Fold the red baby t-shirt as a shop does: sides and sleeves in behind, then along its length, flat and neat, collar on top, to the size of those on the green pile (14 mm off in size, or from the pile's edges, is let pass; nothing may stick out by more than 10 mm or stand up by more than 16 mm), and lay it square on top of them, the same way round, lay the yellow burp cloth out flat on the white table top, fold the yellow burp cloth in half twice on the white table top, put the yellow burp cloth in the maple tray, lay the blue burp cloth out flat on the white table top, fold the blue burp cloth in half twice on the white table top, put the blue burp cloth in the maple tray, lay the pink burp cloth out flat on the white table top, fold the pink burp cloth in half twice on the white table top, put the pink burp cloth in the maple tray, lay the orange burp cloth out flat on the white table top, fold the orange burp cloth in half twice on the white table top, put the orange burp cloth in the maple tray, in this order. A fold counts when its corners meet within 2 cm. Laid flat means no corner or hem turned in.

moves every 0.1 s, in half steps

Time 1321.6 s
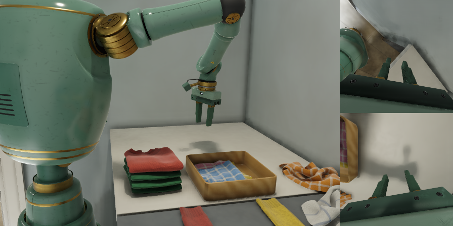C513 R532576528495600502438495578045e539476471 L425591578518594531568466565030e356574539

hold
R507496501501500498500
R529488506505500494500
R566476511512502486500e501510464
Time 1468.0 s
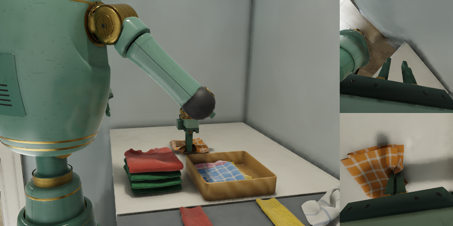C513 R519602527501600501519500402004e519541454 L428584581514595527569471566030e363566538

R500500500500500500497
hold
hold
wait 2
R498500499501500498506
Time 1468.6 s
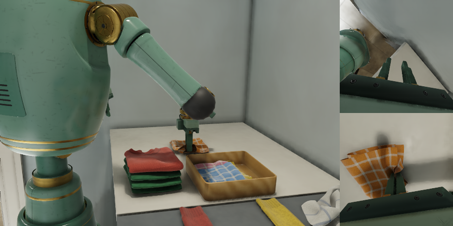C513 R519602527501600501519500402004e519541454 L428584581514595527569471566030e363566538

hold
R500500500500500500500
hold
hold
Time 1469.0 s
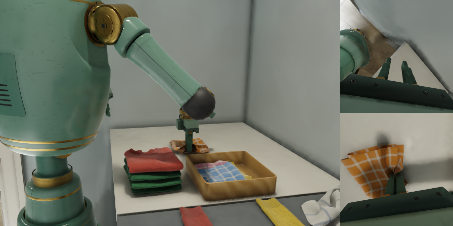C513 R519602527502600501519501402004e519540454 L428584581514595527569471566030e363566538

hold
hold
R499492502502500501500
R499482502504500501500
R500476503504500501500
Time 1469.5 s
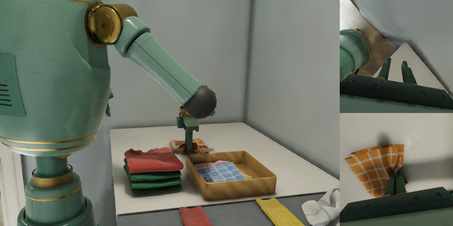C513 R519600527501600503519502402004e520540453 L428584581514595527569471566030e363566538

R499472504504500501500
R498470509507500501500
R497470510509500502500
R495470512510500503500
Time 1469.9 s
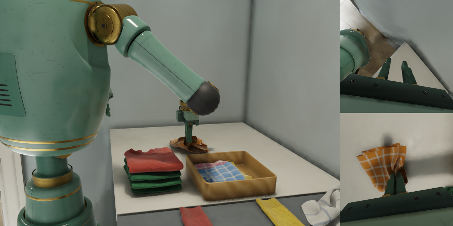C513 R518593529500600509519508402004e522537452 L428584581514595527569471566030e363566538

R495472512512500502500
R497478510509500502500
R497482510507500501500
R499490507504500501500
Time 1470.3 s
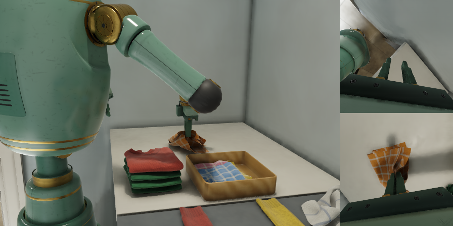C513 R517589531499599514518514403004e523535451 L428584581514595527569471566030e363566538

hold
hold
hold
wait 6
Re521470502
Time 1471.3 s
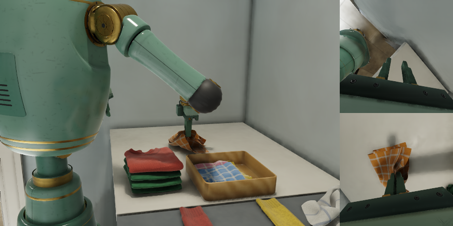C513 R517589531499599515519515403004e523535451 L428584581514595527569471566030e363566538

Re540444505
R500498500e540438508
Re535444511
Re529448512
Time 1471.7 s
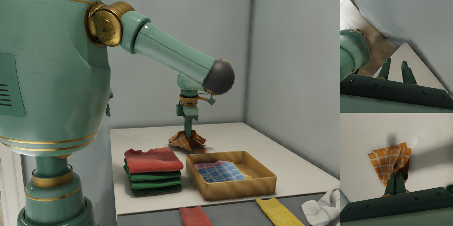C513 R517589531499599515519515403004e531523453 L428584581514595527569471566030e363566538

Re524452512
Re520458514
Re517462514
Re515464513
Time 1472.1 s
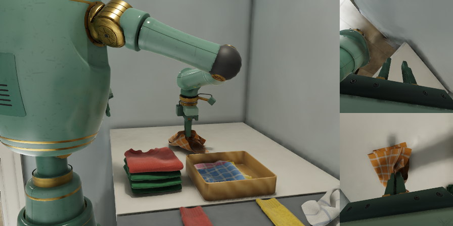C513 R517588531499599515518515403004e536514456 L428584581514595527569471566030e363566538

Re514464514
Re511468515
Re510470516
Re510470516
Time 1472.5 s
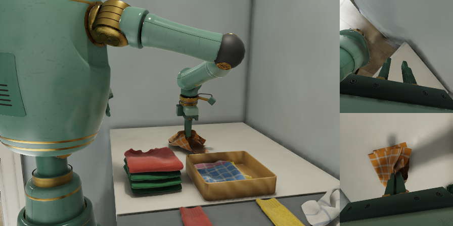C513 R517588531499599515518515403004e538506460 L428584581514595527569471566030e363566538

Re508470515
Re507468516
Re506470521
Re506468521
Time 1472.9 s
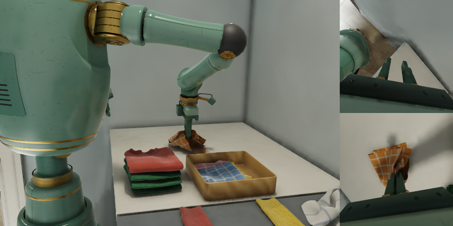C513 R517588531499599515518515403004e540500463 L428584581514595527569471566030e363566539

Re506464524
Re504464529
Re503462531
Re501460533
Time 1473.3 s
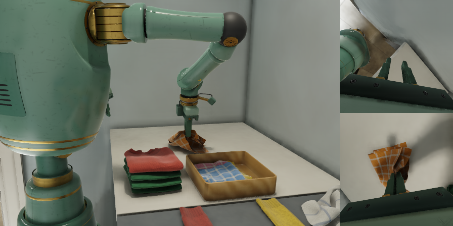C513 R517588531499599515518515403004e541491469 L428584581514595527569471566030e363566538

Re500458534
Re499468526
hold
hold
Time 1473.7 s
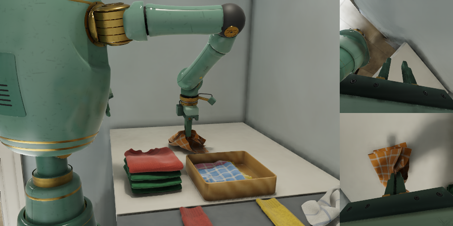C513 R518588531499599515518515403004e541485475 L428584581514595527569471566030e363566538

hold
hold
R500506497497500500500
R501514493496500499500e500512503
R502520488494500498500e500516503
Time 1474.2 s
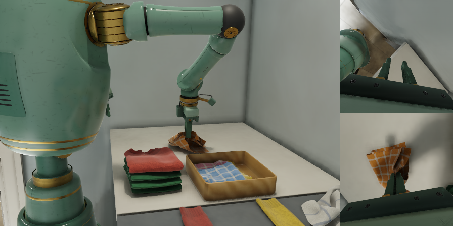C513 R518589531499599514519514403004e541487475 L428584581514595527569471566030e363566538

R504522485491500498500e499518507
R502524486490500497500e499520510
R502524488490500497500e499524507
R502524488491500498500e498524509
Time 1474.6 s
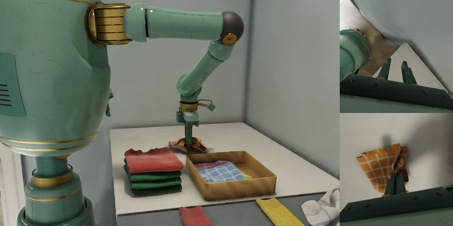C513 R518595528501600506519505402004e541491477 L428584581514595527569471566030e363566538

R502524488493500499500e498520509
R502522491496500499500e498518506
R502516494496500499500e498516506
R500508497e499510502
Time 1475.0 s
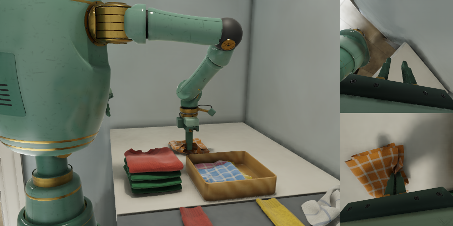C513 R519600526502600501519501402004e540495479 L428584581514595527569471566030e363566539

hold
hold
hold
R501500496500500500515
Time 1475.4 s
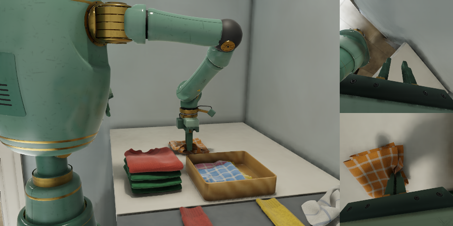C513 R519601526502600501519501402004e540495478 L428584581514595527569471566030e363565539

R502502494500500500509e501508490
R500502494e500510487
R500500494497500500500e501508490
R501496496e500508487
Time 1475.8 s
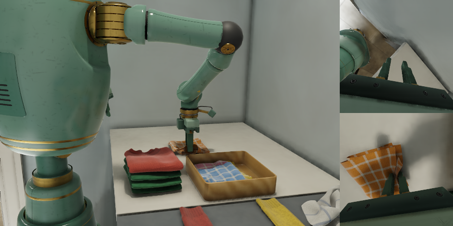C513 R519601525502600500519499402013e540497476 L428584581514595527569471566030e363566539

R500494494500500500504
R498490499
R500490500e500504487
R500490500e500506487
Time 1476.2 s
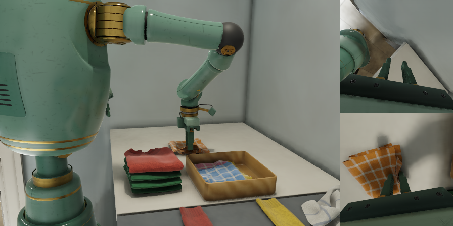C513 R519599524502600500519500402017e540498473 L428584581514595527569471566030e363566539

R498492499e501502490
R500494500e500502494
hold
hold
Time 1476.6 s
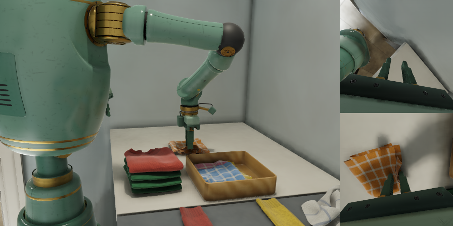C513 R519598524502600500519500402017e540498472 L428584581514595527569471566030e363566539

R500498497500500500496
R501498496
R500498494500500500496
R500498494
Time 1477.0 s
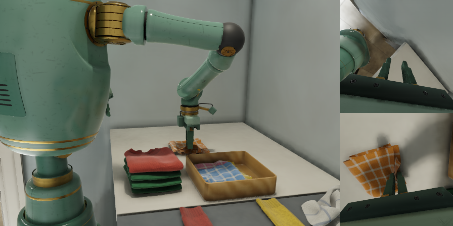C513 R519598524502600500519500402008e540498471 L428584581514595527569471566030e363566539

hold
R500500497500500500497
R500500497
R501498498
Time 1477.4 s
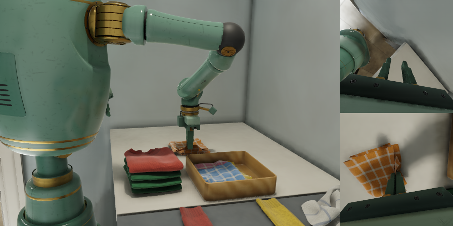C513 R519598523502600500519500402003e540498471 L428584581514595527569471566030e363566539

hold
R500498500500500500497
hold
hold
R500500500500500500506
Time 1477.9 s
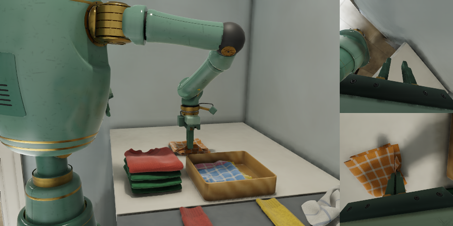C513 R519598523502600500519500402002e541498470 L428584581514595527569471566030e363566539

R500496500
R499488502503500500500
R499480504506500500500
R498476506507500501500
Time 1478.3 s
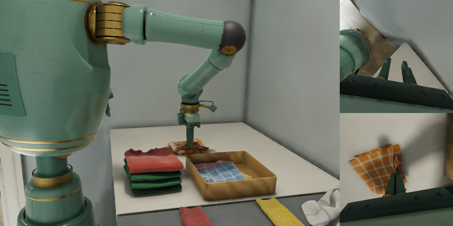C513 R519595523502600502519502402003e541497469 L428584581514595527569471566030e363566539

R498474509506500502500
R499472510506500502500
R497472510507500501500
R495472512507500501500
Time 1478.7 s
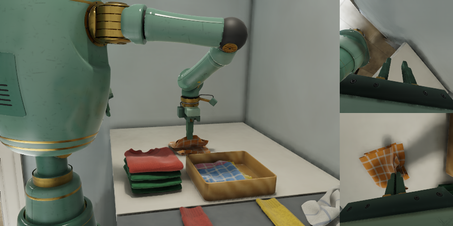C513 R519589526501600508519508402003e541495465 L428584581514595527569471566030e363566539

R495474512506500502500
R496476515504500501500
R496478515504500501500
R494482513504500501500
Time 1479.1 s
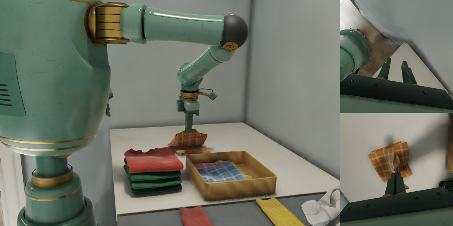C513 R518584529500599512519511402003e541494464 L428584581514595527569471566030e363566539

R497490510
R499496504
hold
hold
hold
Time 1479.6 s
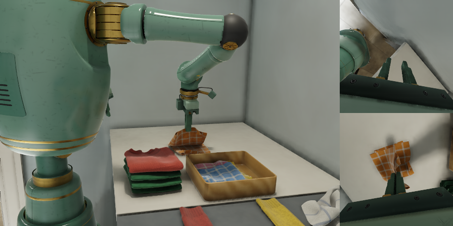C513 R518583530499599512519512402003e541493464 L428584581514595527569471566030e363566539

R498490509
R496482517
R493478523498500499500
R494478526
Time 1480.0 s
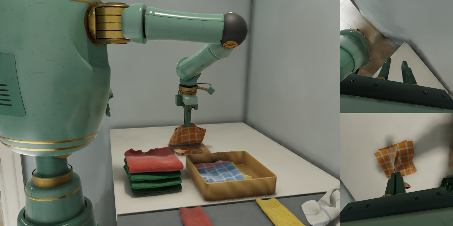C513 R517579534500599512519511402003e541492467 L428584581514595527569471566030e363566539

R493478530497500500500
R493480533497500500500
R492484535496500499500
R491488539496500499500
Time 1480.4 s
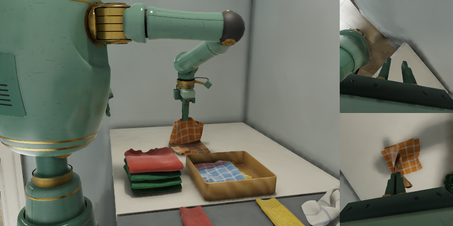C513 R515575542500600509519509402003e541491475 L428584581514595527569471566030e363566539

R492494543491500498500
R491500545488500498500e488488573
R488500548487498497500
R486498551487498497500
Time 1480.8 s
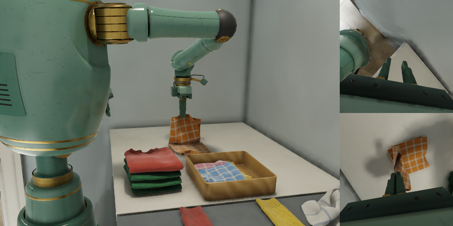C513 R513575552502600499519499402003e538489490 L428584581514595527569471566030e363566539

R487498549487500497500
R488500548487500497500
R490510546490498497500
R489520543491498498500
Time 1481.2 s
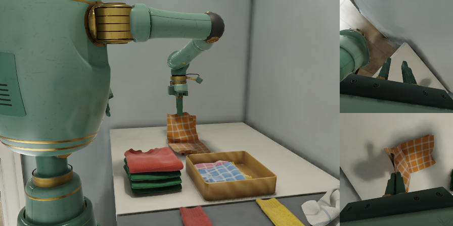C513 R511577563504599490520489403003e532489506 L428584581514595527569471566030e363566539

R491528539491498498500
R492532538493498496500
R493536536493498496500
R493536533494498498500
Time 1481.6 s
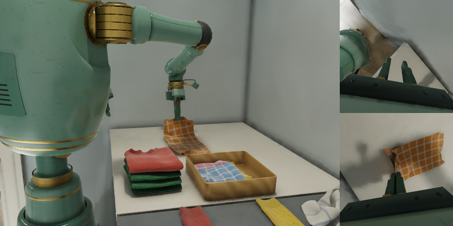C513 R509584571506598483521482404003e524495518 L428584581514595527569471566030e363566539

R494534529
R495532527498500499500
R494532526
R493532523
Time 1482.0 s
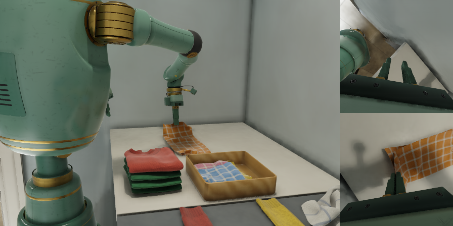C513 R508591577506598481521480404003e517502525 L428584581514595527569471566030e363566539

R495528522
R496526517
R497524513
R497522510
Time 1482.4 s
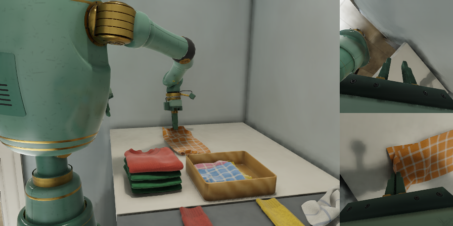C513 R507598581506598481521480404003e511508528 L428584581514595527569471566030e363566539

R496514505
R499502502
hold
hold
R500500500502500501514
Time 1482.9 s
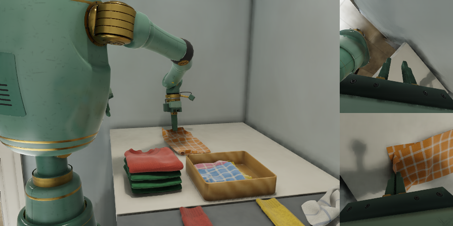C513 R506599582506598482521481404003e510510529 L428584581514595527569471566030e363566539

R500500503503500500508
R499502504503500500500
R498502506504500501500
R496502507504500501508
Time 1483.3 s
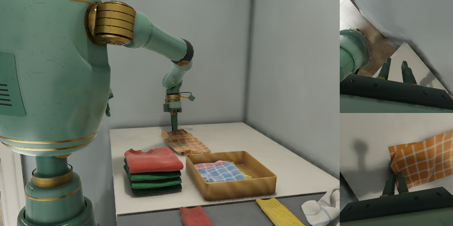C513 R506599583506599484521483404011e510510528 L428584581514595527569471566030e363566539

R496502507504500501500
R498502509509500502500
R497502513512500502500
R496500515513500503500
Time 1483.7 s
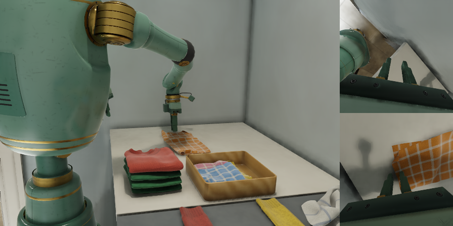C513 R506600585505599490521489403019e511510528 L428584581514595527569471566030e363566539

R494500516513498503500e508494496
R496496517513500503500
R497490516510500503500
R499484510509500502500
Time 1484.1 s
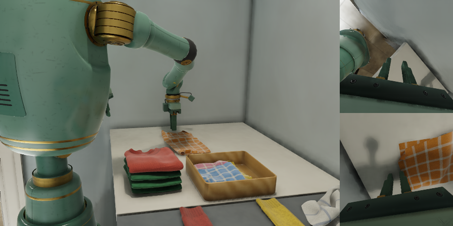C513 R505599589502600499522499402019e513509527 L428584581514595527569471566030e363566539

R502476504509500502504
R507466495
R512460489504500501500
R513462488
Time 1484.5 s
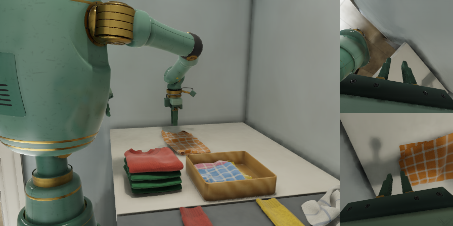C513 R506592588501600504522504402023e518504523 L428584581514595527569471566030e363566539

R512468486502500501507
R511478483500500500500
R511488481
R511492481
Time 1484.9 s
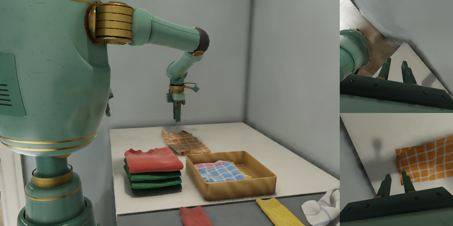C513 R509588585501600505522504403030e523500519 L428584581514595527569471566030e363566539

R511494481497500500504
R511496481
R508498481
hold
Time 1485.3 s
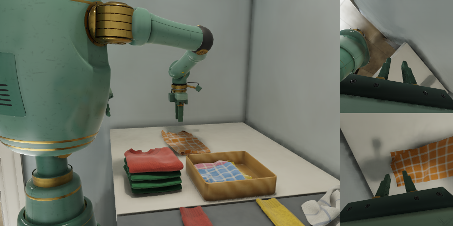C513 R511587581501600504522503402034e525499516 L428584581514595527569471566030e363566539

Re500492503
hold
hold
R519502503499500502496
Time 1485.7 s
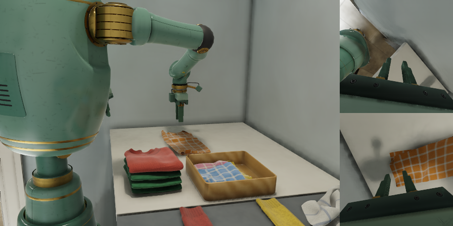C513 R511587580501600504522503402034e525498516 L428584581514595527569471566030e363566538

R539508509497500500500
R545516515497500500496
R543524518497500500500
R535530514497500500496
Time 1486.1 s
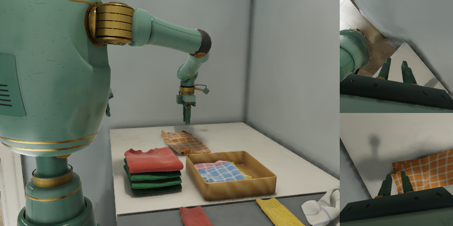C513 R520590583500600501522501402026e523503518 L428584581514595527569471566030e363566538

R528534508
R519538506500500500496
R512534505
R505520504501500498496
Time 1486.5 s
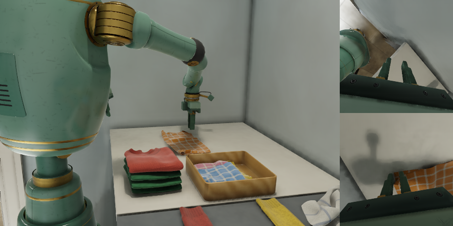C513 R525598585499600500522500402018e518510521 L428584581514595527569471566030e363566538

R502506501
R500500500500500500497
hold
hold
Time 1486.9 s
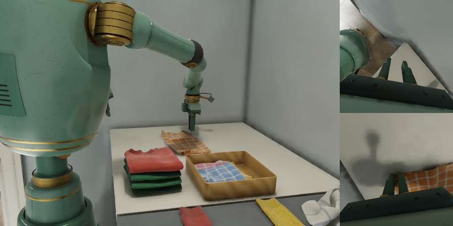C513 R525599585500600500522500402011e518511521 L428584581514595527569471566030e363566538

hold
R498506499
R498512499
R498516499500500500503
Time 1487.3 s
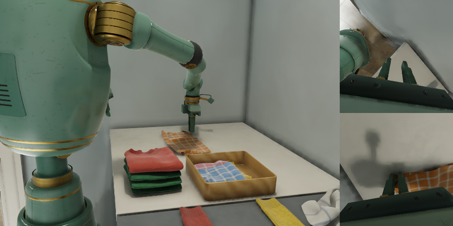C513 R525601585500600500522500402011e517512521 L428584581514595527569471566030e363566538

R500514500
R500508500501502498497
R497504500
R498502499500500500497
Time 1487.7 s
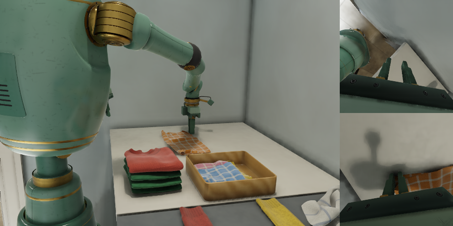C513 R525603585500600500521500402011e516513522 L428584581514595527569471566030e363566538

R498502499500498500497
hold
R500502500500500500500
R497502500
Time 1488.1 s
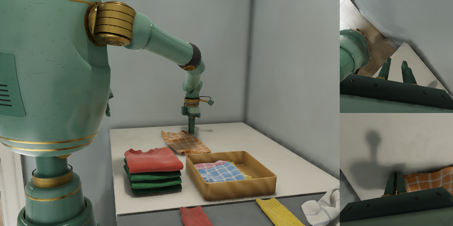C513 R525603585500600500521500402005e516513522 L428584581514595527569471566030e363566538

R495502503500496500500
R493502505500494500500
R490502505500494500500
R490502505500494500500
